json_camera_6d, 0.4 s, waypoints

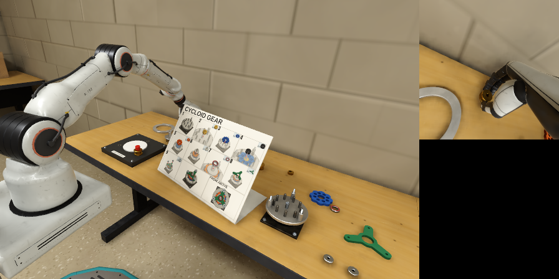R -123 -72 1394, -5 90 43, 73 -26 63, 25, tips 21 40 177, 34 87 179, 9 85 178, -14 57 90, -30 56 81. Base. Camera 565, 5 -90 -43
{"arm": {"position": [-0.123, -0.072, 1.394], "rotation": [-0.677, -0.350, 0.647, 0.734, -0.258, 0.629], "gripper": 0.025, "thumb": [0.021, 0.040, 0.177], "index": [0.034, 0.087, 0.179], "middle": [0.009, 0.085, 0.178], "ring": [-0.014, 0.057, 0.090], "little": [-0.030, 0.056, 0.081]}, "base": [0.000, 0.000, 0.000]}

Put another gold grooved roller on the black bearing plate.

{"arm": {"position": [-0.128, -0.102, 1.373], "rotation": [-0.677, -0.350, 0.647, 0.734, -0.257, 0.629], "gripper": 0.010, "thumb": [0.022, 0.047, 0.176], "index": [0.033, 0.083, 0.177], "middle": [0.009, 0.080, 0.177], "ring": [-0.015, 0.058, 0.083], "little": [-0.030, 0.057, 0.076]}, "base": [0.000, 0.000, 0.000]}
